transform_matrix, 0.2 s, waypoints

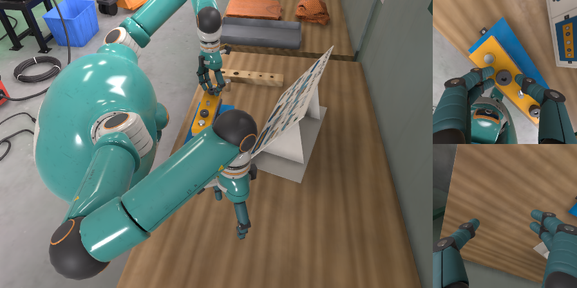R 285 -464 213, 0 -1 -100, -11 99 -1, 86, tips 0 -52 145, 12 51 147, -12 51 147. L 352 39 180, 1 -1 -100, 42 -91 1, 34, tips 0 25 145, 12 -25 147, -12 -25 147. Base. Camera 178 -807 784, 15 69 -71, 97 -23 -1
right matrix: -0.994 -0.112 0.001 0.285 -0.112 0.994 -0.012 -0.464 0.000 -0.012 -1.000 0.213; gripper: 0.086; thumb: 0.000 -0.052 0.145; index: 0.012 0.051 0.147; middle: -0.012 0.051 0.147
left matrix: 0.906 0.423 0.014 0.352 0.423 -0.906 -0.008 0.039 0.010 0.013 -1.000 0.180; gripper: 0.034; thumb: 0.000 0.025 0.145; index: 0.012 -0.025 0.147; middle: -0.012 -0.025 0.147
base: 0.000 0.000 0.000

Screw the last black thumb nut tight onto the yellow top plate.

right matrix: -0.993 -0.119 0.000 0.285 -0.119 0.993 -0.010 -0.465 0.001 -0.010 -1.000 0.213; gripper: 0.087
left matrix: 0.217 0.976 0.021 0.352 0.976 -0.217 -0.001 0.039 0.003 0.021 -1.000 0.180; thumb: 0.000 0.026 0.145
